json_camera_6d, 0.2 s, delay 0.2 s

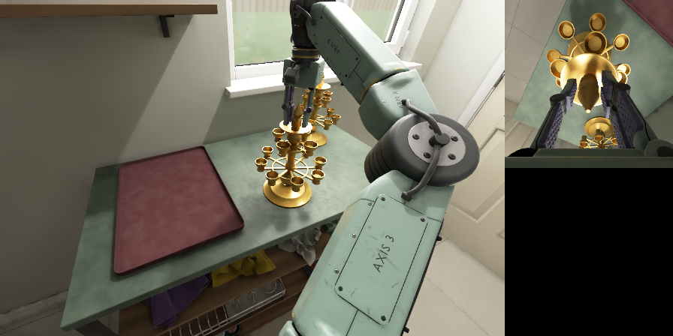R 122 -136 575, 1 79 61, -85 -32 42, 36. Base. Camera 521, 0 -79 -62
{"arm": {"position": [0.122, -0.136, 0.575], "rotation": [-0.526, 0.524, -0.669, -0.850, -0.318, 0.420], "gripper": 0.036}, "base": [0.000, 0.000, 0.000]}

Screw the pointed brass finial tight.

{"arm": {"position": [0.122, -0.136, 0.575], "rotation": [-0.525, 0.524, -0.671, -0.851, -0.316, 0.419], "gripper": 0.015}, "base": [0.000, 0.000, 0.000]}
